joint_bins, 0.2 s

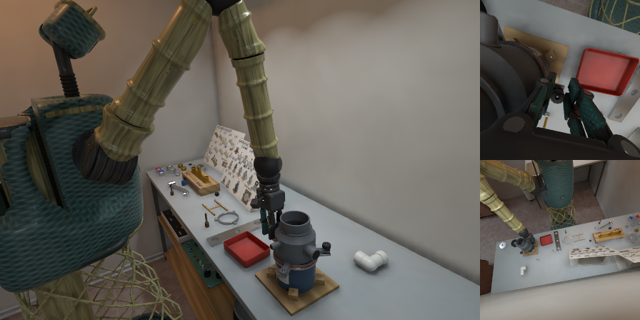R joints 151 25 -21 134 -56 -15 -147, 461 -457 148, -1 -4 -100, 16 99 -4, 25. Torso joints 661. Base. Camera -88 -1032 667, 57 75 -32, 78 -62 -7

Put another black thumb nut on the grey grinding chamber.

128 128 128 128 128 128 128 26 128 128 128 128
